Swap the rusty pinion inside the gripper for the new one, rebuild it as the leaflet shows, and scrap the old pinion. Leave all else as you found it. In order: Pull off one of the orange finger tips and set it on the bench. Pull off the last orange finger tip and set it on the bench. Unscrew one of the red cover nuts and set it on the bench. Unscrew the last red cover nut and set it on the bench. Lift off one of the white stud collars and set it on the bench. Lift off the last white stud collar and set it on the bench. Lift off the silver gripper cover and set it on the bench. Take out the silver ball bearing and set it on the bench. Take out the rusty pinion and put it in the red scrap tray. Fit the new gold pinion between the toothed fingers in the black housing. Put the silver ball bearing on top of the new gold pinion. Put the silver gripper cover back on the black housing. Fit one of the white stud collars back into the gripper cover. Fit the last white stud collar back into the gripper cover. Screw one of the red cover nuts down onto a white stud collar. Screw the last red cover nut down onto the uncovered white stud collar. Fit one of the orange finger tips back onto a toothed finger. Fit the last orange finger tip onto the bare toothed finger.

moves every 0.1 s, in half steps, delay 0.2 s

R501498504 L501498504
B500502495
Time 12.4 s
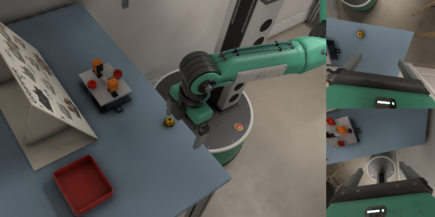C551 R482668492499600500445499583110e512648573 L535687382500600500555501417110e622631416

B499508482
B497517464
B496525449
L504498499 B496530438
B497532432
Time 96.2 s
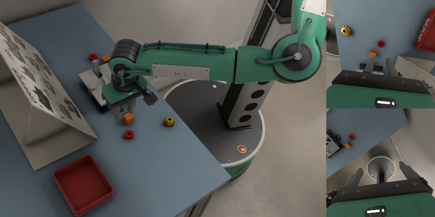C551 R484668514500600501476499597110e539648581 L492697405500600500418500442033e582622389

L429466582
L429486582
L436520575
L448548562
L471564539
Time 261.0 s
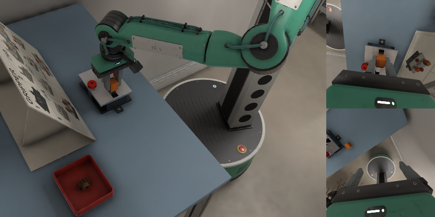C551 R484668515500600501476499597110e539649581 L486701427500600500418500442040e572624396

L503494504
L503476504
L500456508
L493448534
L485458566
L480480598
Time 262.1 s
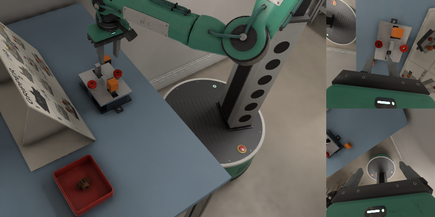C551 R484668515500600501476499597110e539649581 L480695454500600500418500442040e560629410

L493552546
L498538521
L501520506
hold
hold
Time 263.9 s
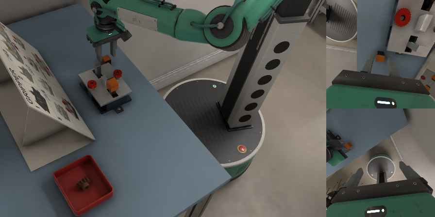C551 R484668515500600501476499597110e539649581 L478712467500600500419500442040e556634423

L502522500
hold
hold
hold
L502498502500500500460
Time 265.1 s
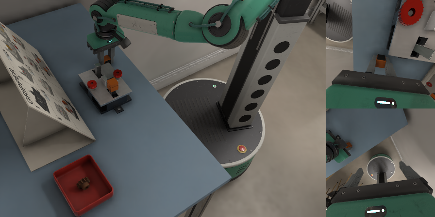C551 R484668515500600501476499597110e539649581 L478717467500600500419500442025e556635425

L498430492
L497420484
L490410461
L483416438
L479428427
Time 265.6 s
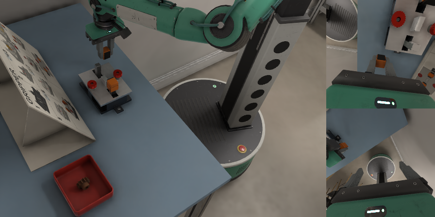C551 R484668515500600500476499597110e539648581 L477703465500600500419500442025e556630417

L479444431
L485468450
L494490471
L498500490
L500500498
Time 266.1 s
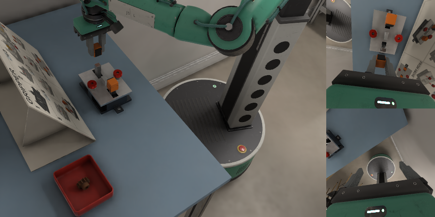C551 R484668515500600501476499597110e539648581 L472689449501600500419501442025e555624408

hold
hold
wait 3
L504498499
L505502497
L505506497
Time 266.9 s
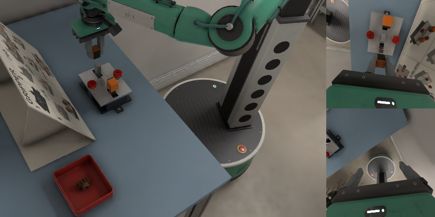C551 R484668515500600501476499597110e539648581 L471689448500600500419500442025e555624408

L505508497
L505506495
L507506494
L507506494
L507508496
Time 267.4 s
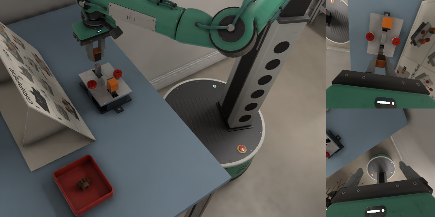C551 R484668515500600501476499597110e539648581 L472691447500600500419500442025e556625408

L505508497
L505508497
L505506497
L506508499
L504508499
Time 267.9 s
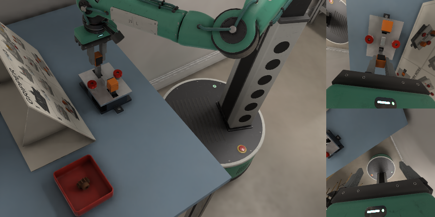C551 R484668515500600501476499597110e539648581 L473694445500600500419500442025e558625407

L502508502
L500508502
L500510502
L502510500
L502508500
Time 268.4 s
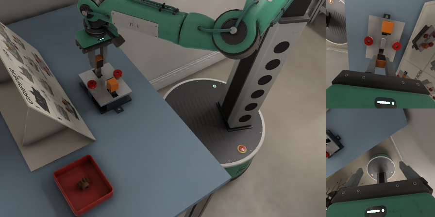C551 R484668515500600501476499597110e539648581 L474697445500600500419500442025e558626408

L502510502
L502514502
L502514500
L502512500
L502514500
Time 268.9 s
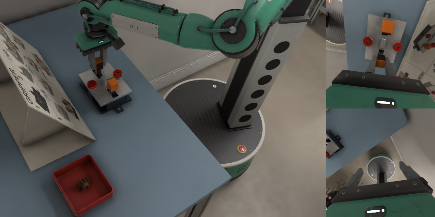C551 R484668515500600501476499597110e539648581 L474699445500600500418500442025e558626409

L502518500
L502518500
hold
hold
hold
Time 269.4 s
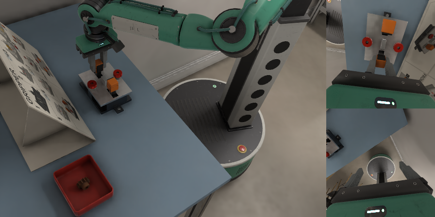C551 R484668515500600501476499597110e539648581 L474701445500600500419500442025e558627410

L502502500
L502494500
hold
L502494502
hold
hold
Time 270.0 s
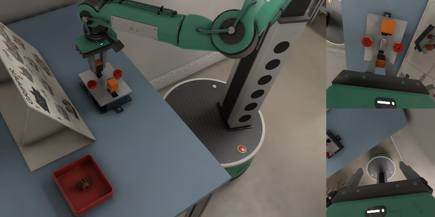C551 R483668515500600501476499597110e539649581 L473701445501600500419501442025e558627409

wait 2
L502498502
L502500502
hold
L502500502500502502515
hold
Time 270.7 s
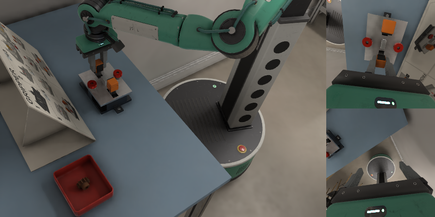C551 R484668515500600501476499597110e539648581 L474701445500600500419500442025e558627409

L502500500500500500500
hold
L500494502
L501478504
L502458502
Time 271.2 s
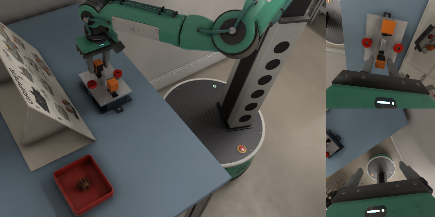C551 R484668515500600501476499597110e539648581 L474701445500600500418500442040e558627409

L502436500
L502422502500500500540
L501414504500500500540
L502416502500500500540
L500418502500500500520e486472481
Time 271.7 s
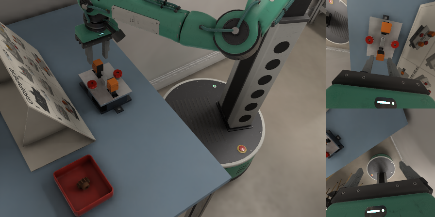C551 R484668515500600501476499597110e539648581 L474687445500600500418500442059e558623404

L502424502
L502440502
L503460504
L502480502
hold
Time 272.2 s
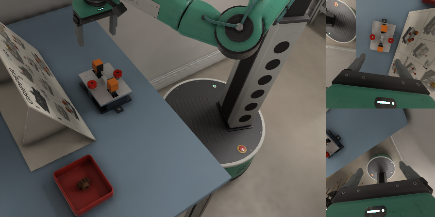C551 R484668515500600501476499597110e539648581 L474669445499600500418499442090e556618400

hold
hold
L501498504
hold
hold
L502498502
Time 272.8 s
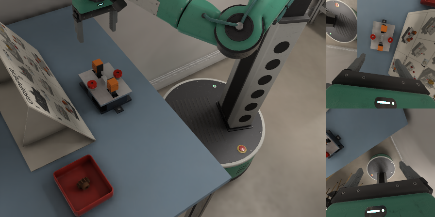C551 R484668515500600501476499597110e539648581 L474667445500600500418500442090e556618400

hold
hold
hold
hold
hold
